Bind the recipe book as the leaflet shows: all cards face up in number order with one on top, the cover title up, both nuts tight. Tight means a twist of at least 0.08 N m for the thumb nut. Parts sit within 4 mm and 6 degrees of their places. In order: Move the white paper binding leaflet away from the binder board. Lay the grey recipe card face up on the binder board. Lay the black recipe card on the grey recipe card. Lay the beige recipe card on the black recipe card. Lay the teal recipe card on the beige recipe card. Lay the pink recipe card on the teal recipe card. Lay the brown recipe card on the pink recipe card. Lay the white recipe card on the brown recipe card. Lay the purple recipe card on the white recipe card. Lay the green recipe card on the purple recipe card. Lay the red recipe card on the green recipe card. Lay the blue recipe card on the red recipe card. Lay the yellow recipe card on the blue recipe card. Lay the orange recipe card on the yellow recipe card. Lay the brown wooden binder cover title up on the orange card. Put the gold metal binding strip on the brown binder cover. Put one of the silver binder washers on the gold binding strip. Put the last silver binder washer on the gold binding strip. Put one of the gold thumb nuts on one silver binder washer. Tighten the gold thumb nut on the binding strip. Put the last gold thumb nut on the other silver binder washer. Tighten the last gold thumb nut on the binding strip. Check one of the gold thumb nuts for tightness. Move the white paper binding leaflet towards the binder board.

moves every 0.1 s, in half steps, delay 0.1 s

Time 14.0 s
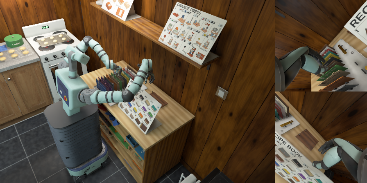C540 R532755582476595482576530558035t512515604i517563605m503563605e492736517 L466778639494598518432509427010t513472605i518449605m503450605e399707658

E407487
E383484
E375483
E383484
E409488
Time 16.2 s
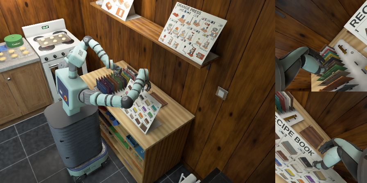C540 R526777581477595482575530559035t512515604i517563605m503563605e491743508 L466778639494598518432509427010t513472605i518449605m503450605e399707658

R494510498
hold
hold
Rt500503500i500498500m500498500
Rt500506500i500495500m500495500
hold
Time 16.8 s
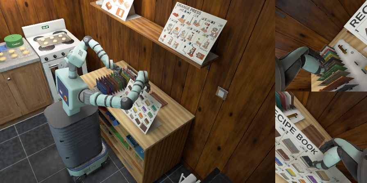C540 R525781580477595482575530559033t512516604i517562605m503563605e490744506 L466778639494598518432509427010t513472605i518449605m503450605e399707658

Rt500505500i500495500m500495500
Rt500504500i500495500m500495500
Rt500504500i500495500m500495500
Rt500504500i500495500m500495500
Rt500504500i500495500m500495500
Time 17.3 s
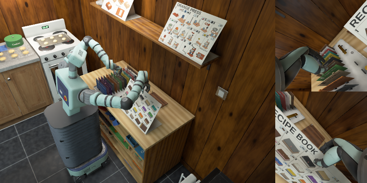C540 R525781580476595482575530559019t513524605i517554605m504555605e490744506 L466778639494598518432509427010t513472605i518449605m503450605e399707658

Rt500504500i500495500m500495500
Rt500504500i500495500m500495500
Rt500505500i500495500m500495500
Rt500505500i500495500m500495500
Rt500505500i500494500m500495500
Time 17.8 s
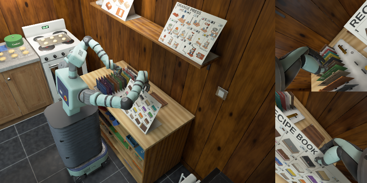C540 R525781580477595482575530559006t513529605i517548606m504548605e490744506 L466778639494598518432509427010t513472605i518449605m503450605e399707658

Rt500505500i500500499m500501500
R494496500502500498500t500505500
R492494495t501509497i500492497m500496498
R488490493502500496500t502517492i499484494m500490496
R481486489504500494500t503523487i498478490m501487494
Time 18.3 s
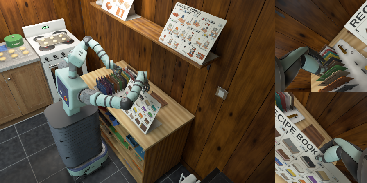C540 R525780579477596483575528559000t513535605i518546606m503547605e490744505 L466778639494598518432509427010t513472605i518449605m503450605e399707658

R473482482505500492500i498481491
R467476478507500490500t503525487i497482491m501490495
R464472473509500491500
R464464473509500491500
R466460476507500490500
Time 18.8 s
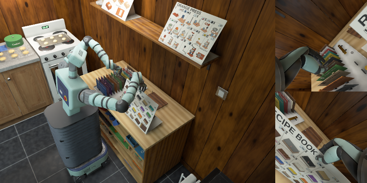C540 R517775574486598489577518561000t513534604i518544605m505544605e483740496 L466778639494598518432509427010t513472605i518449605m503450605e399707658

R467458480505500492500
R469456480504500494500
R473460482504500496500
R477466484504500496500
R483474489
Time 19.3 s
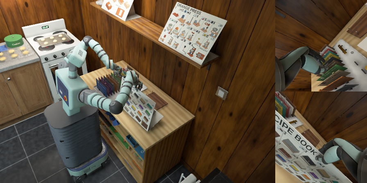C540 R510766568493600494578509562000t513534604i518543605m505544605e475735487 L466778639494598518432509427010t513472605i518449605m503450605e399707658

R488480493502498498500
hold
hold
hold
hold
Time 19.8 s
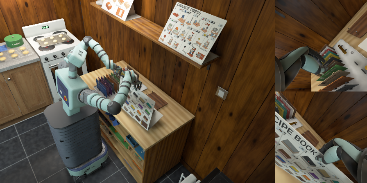C540 R509763567494600496578508562000t513534604i518543605m505544605e472734485 L466778639494598518432509427010t513472605i518449605m503450605e399707658

hold
R500494498500506500500t504525487i498483492
R504494494500512500500
R513494491500518500500
R519496487500524500500
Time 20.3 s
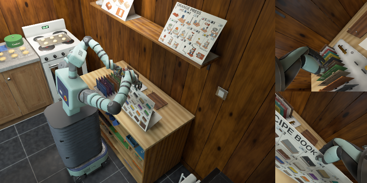C540 R510763566493600496580508559000t513534604i517543605m505544605e472734485 L466778639494598518432509427010t513472605i518449605m503450605e399707658

R525496484500530498500
R530496478498536498500
R530496478498538500500
R529494480500538500500
R531494480500538500500
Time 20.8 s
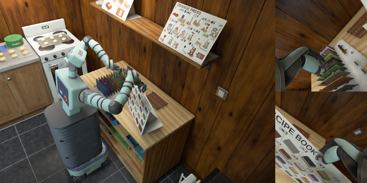C540 R518763561492600498594508533000t513534604i517543606m505544605e474735486 L466778639494598518432509427010t513472605i518449605m503450605e399707658

R532496478498538498500
R530496478498538498500
R530494478500538498500
R529494480500538500500
R529496480500538500500
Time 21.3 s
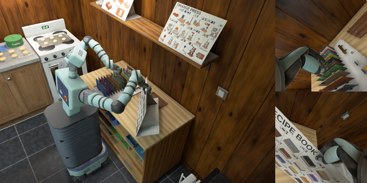C540 R528763555492600501599508493000t513534604i517544606m505544605e477736489 L466778639494598518432509427010t513472605i518449605m503450605e399707658

R531496480498538498500
R532494478498538498500
R529496480500538500500
R529496480500538500500
R530494478498536498500
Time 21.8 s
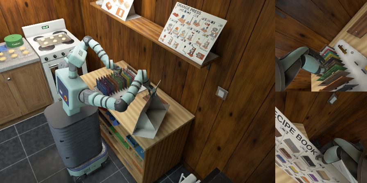C540 R538764549492600504590509457000t513534604i517544606m505544605e482738495 L466778639494598518432509427010t513472605i518449605m503450605e399707658

R529494480498536498500
R527496482498536498500
R523500484500532500500
R517506485500524500500
R513512489498516498500
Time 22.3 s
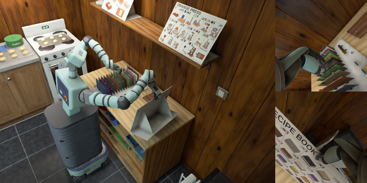C540 R546764544494600506573509432000t513534604i517544606m505544605e486738501 L466778639494598518432509427010t513472605i518449605m503450605e399707658

R507518492498510498500
R500520496
R500520496502500500500
R502520494
R509518487504500502500
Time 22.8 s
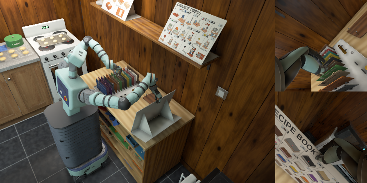C540 R549771542494600507567509426000t513534604i517544606m505544605e487740501 L466778639494598518432509427010t513472605i518449605m503450605e399707658

R515514481506500504500
R522510475506500504500
R524508472506500506500
R526512472508500507500
R526512472510500507500
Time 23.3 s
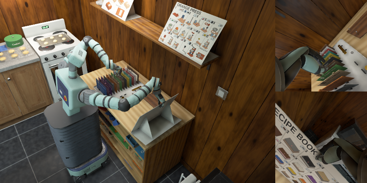C540 R555776536489599512566516427000t513534604i517544606m505544605e487742501 L466778639494598518432509427010t513472605i518449605m503450605e399707658

R526514472510500507500
R524514472508500507500
R522512475508500507500
R517508479506500504500
R511504485504500502500
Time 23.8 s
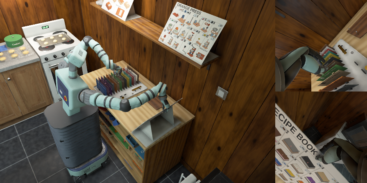C540 R563781529481596521565528429000t513534604i517544606m505544605e489745503 L466778639494598518432509427010t513472605i518449605m503450605e399707658

R505502490t503519492i500486494m499492496
R500502496502500500500t501507498i500495498m500498499
Rt500499500i501501500m500501500
Ri502502500m501502500
Rt500500499i501503500m501503500
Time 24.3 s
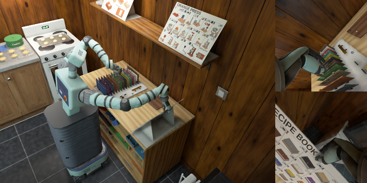C540 R564781527480595523564530430000t513531605i516544605m505544605e490746504 L466778639494598518432509427010t513472605i518449605m503450605e399707658

Rt500500499i500503500m501503500
Rt500496499i500508500m500506500
Rt500489500i500512500m499511500
Rt500485499i501513500m499513500
Rm499510500
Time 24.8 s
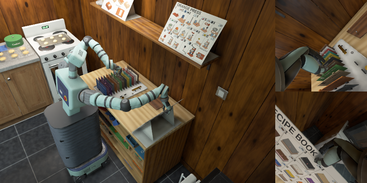C540 R565782527480595522564530430017t513524604i517553605m505553605e490746504 L466778639494598518432509427010t513472605i518449605m503450605e399707658

Rt500496500
Rm499502500
hold
R498488500
R498480498t500501500
R498470498
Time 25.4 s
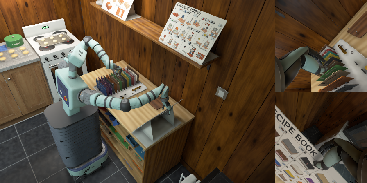C540 R565781527480595522564530430031t513517604i518560605m504561605e490746504 L466778639494598518432509427010t513472605i518449605m503450605e399707658

R496462502
R487458513
R474458530
R458468551506498500500
R447480568516498503500t500502500i500497500m500497500
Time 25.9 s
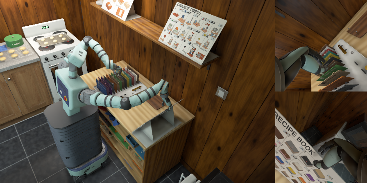C540 R563772530480595522564530430030t513518604i518560605m503561605e490743506 L466778639494598518432509427010t513472605i518449605m503450605e399707658

R440490582528496504500t500504500i500495500m500495500
R438498590540494507500i500495500
R439508594552492508500t500504500m500496500
R439512596560492508500t500499500i500499500m500499500
R439514596561492510500t500506499i500495499m500498499
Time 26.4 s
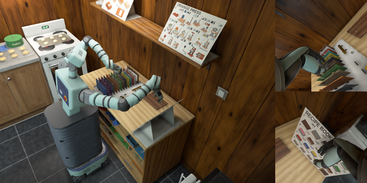C540 R547771553475584548566551445022t513521604i518555605m503556605e486742499 L466778639494598518432509427010t513472605i518449605m503450605e399707658

R441514596563490510500t500501500i500499500m500499500
R441516598564490508500t500504499i500497499
R441516598564490508500t501511497i500493498m500496499e489508483
R441516598564490508500t500500501i500501500m500499500e499518492
R441518600564492508500t501505499i500497499m500498499e510534503
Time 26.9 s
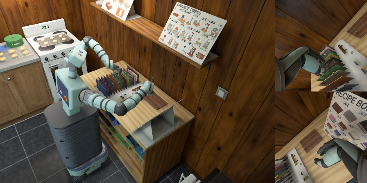C540 R531775581463543582563576488014t513526603i518551604m503554605e481744491 L466778639494598518432509427010t513472605i518449605m503450605e399707658

R441518600563492510500t499494502i500506502m500502501e519552511
R443520600562492508500i500504501m500502501e527584522
R450516589554494508500e526608528
R457514573546494507500e518620531
R468510552534496504500e508606529
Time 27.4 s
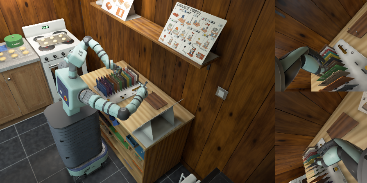C540 R515778608454491588555575536017t513525604i518554605m503554605e486761495 L466778639494598518432509427010t513472605i518449605m503450605e399707658

R480504533522500504500e500578524
R487500517512500501500e499544514
hold
hold
hold
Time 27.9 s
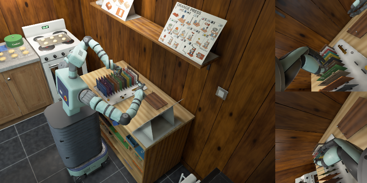C540 R510780616453474584553568550018t512524605i518555605m503554605e487777500 L466778639494598518432509427010t513472605i518449605m503450605e399707658

hold
hold
B499503498
B495514491
L494496502 B491528481
B487540473
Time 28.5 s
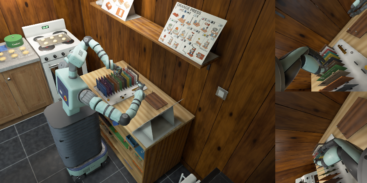C540 R510780615454474585553569550018t512524605i518555605m503554605e484777500 L466779638494598519431509428010t513472605i518449605m503450605e398707659

B484549468
B483553466
B483552466
B485546470
B488536476
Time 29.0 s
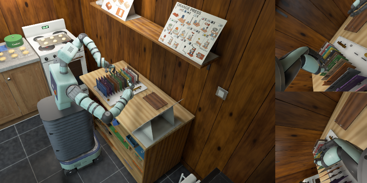C540 R490779615464475590559568543018t512524605i518555605m503554605e453777503 L449778644497598518423509437010t513472605i518449605m503450605e386707672

B493523484
hold
hold
hold
hold
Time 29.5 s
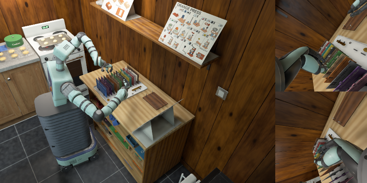C540 R484780616469474592561568540018t512524605i518555605m503554605e440778505 L444778646497598519420509441010t513472605i518449605m503450605e382707677

hold
hold
hold
hold
hold
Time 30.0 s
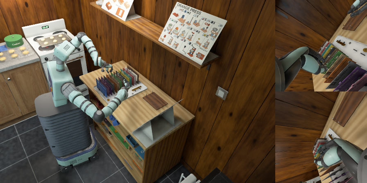C540 R484780615469474591561568540018t512524605i518555605m503554605e440777505 L444778646498598519420509441010t513472605i518449605m503450605e382707677

hold
E503499
E521497
E550494
E578491
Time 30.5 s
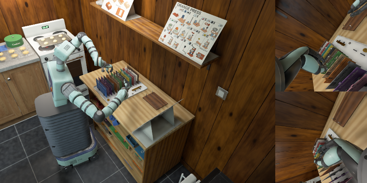C540 R484780615469474591561568540018t512524605i518555605m503554605e440777505 L444778646497598519420509441010t513472605i518449605m503450605e382707677

E590489
E580490
E552493
hold
hold
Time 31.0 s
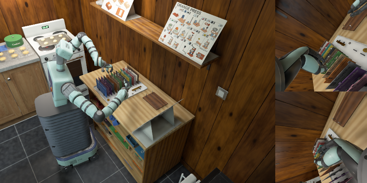C540 R484780615469474591561568540018t512524605i518555605m503554605e440777505 L444778646497598519420509441010t513472605i518449605m503450605e382707677

hold
hold
hold
hold
R511492534507498492500 L486502514
R523488559514496486500 L476508530
